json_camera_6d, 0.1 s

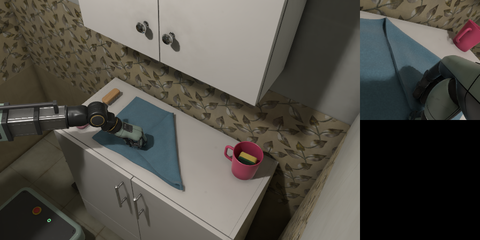R -182 97 1338, 1 66 75, 100 -4 2, 20, tips 15 29 124, 23 64 125, 6 64 125, -10 40 67. Camera 1098, 2 -65 -76
{"arm": {"position": [-0.182, 0.097, 1.338], "rotation": [-0.047, -0.754, 0.656, 0.999, -0.043, 0.022], "gripper": 0.020, "thumb": [0.015, 0.029, 0.124], "index": [0.023, 0.064, 0.125], "middle": [0.006, 0.064, 0.125], "ring": [-0.010, 0.040, 0.067]}}

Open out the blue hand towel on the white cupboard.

{"arm": {"position": [-0.177, 0.097, 1.338], "rotation": [-0.046, -0.754, 0.656, 0.999, -0.042, 0.022], "gripper": 0.013, "thumb": [0.015, 0.033, 0.124], "index": [0.024, 0.060, 0.125], "middle": [0.006, 0.060, 0.125], "ring": [-0.010, 0.041, 0.066]}}
